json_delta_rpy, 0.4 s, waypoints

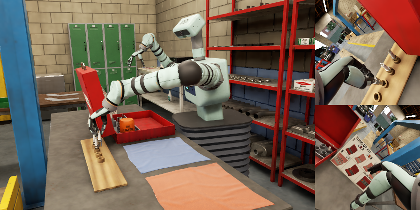R 348 -439 336, 0 0 -100, 100 0 0, 81, tips 13 -10 103, 18 89 104, 3 90 105. L 589 303 115, 0 0 -100, -99 12 0, 0, tips 13 -32 104, 18 -41 105, 3 -48 106. Base. Camera 518 1314 448, -17 -96 -22, -98 18 -3

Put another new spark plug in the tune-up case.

{"right": {"position": {"x": -0.2, "y": -0.1, "z": 0.1}}, "left": {"position": {"x": -51.2, "y": -26.5, "z": 41.4}, "rotation": {"roll": 0.0, "pitch": 0.2, "yaw": -2.4}, "grip": 0.00, "thumb": {"thumb_x": -1.0, "thumb_y": -9.5, "thumb_z": -3.3}, "index": {"index_x": 0.0, "index_y": 2.0, "index_z": -1.0}, "middle": {"middle_x": 0.4, "middle_y": 8.9, "middle_z": -5.0}}}
